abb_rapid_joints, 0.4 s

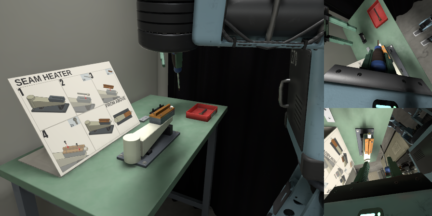R joints 97 37 -87 70 -51 90 -69, 495 -170 1121, -32 57 -76, -94 -28 18, 52. L joints 96 23 -79 101 -88 68 -66, 432 -45 1144, 10 -53 -84, -56 67 -49, 29. Torso joints 519. Base. Camera 206 681 1239, 34 -88 -33, -93 -36 1
T_ROB_R: MoveAbsJ [97.0,37.0,-86.9,69.5,-50.6,90.1,-69.2], vmax, fine, tool0;
T_ROB_R: g_MoveTo 51.6;
T_ROB_L: MoveAbsJ [96.2,22.8,-79.1,101.0,-88.1,68.1,-65.6], vmax, fine, tool0;
T_ROB_L: g_MoveTo 28.9;
Set_torso [519.4];
Set_base [0.0,0.0,0.0];

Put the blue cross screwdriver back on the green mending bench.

T_ROB_R: MoveAbsJ [94.7,34.4,-82.6,70.7,-39.7,90.4,-71.4], vmax, fine, tool0;
T_ROB_L: MoveAbsJ [95.5,23.8,-78.9,102.4,-88.9,66.7,-64.0], vmax, fine, tool0;
T_ROB_L: g_MoveTo 0.2;
Set_base [0.1,-0.1,0.0];
